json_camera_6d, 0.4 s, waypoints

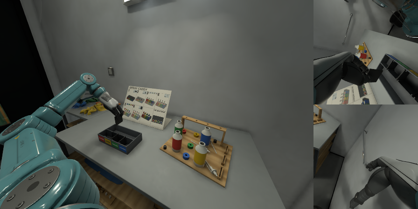R 405 243 -244, 0 94 35, 82 -20 53, 96, tips 15 -12 123, 21 106 124, 4 106 125. L -213 62 587, 20 73 65, -87 -17 46, 0, tips 15 -38 125, 21 -53 126, 4 -52 126. Base. Head 55 21. Camera 452, 0 -94 -35
{"right": {"position": [0.405, 0.243, -0.244], "rotation": [-0.570, -0.289, 0.769, 0.822, -0.203, 0.533], "gripper": 0.096, "thumb": [0.015, -0.012, 0.123], "index": [0.021, 0.106, 0.124], "middle": [0.004, 0.106, 0.125]}, "left": {"position": [-0.213, 0.062, 0.587], "rotation": [-0.453, 0.662, -0.598, -0.868, -0.174, 0.465], "gripper": 0.000, "thumb": [0.015, -0.038, 0.125], "index": [0.021, -0.053, 0.126], "middle": [0.004, -0.052, 0.126]}, "base": [0.000, 0.000, 0.000], "head": [0.965, 0.362]}

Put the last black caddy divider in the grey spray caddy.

{"right": {"position": [0.405, 0.243, -0.244], "rotation": [-0.569, -0.290, 0.769, 0.822, -0.201, 0.533], "gripper": 0.096, "thumb": [0.015, -0.012, 0.123], "index": [0.021, 0.106, 0.124], "middle": [0.004, 0.106, 0.125]}, "left": {"position": [-0.284, 0.112, 0.617], "rotation": [-0.432, 0.665, -0.609, -0.881, -0.166, 0.444], "gripper": 0.000, "thumb": [0.016, -0.045, 0.123], "index": [0.020, -0.049, 0.124], "middle": [0.004, -0.049, 0.125]}, "base": [0.000, 0.000, 0.000], "head": [0.963, 0.362]}
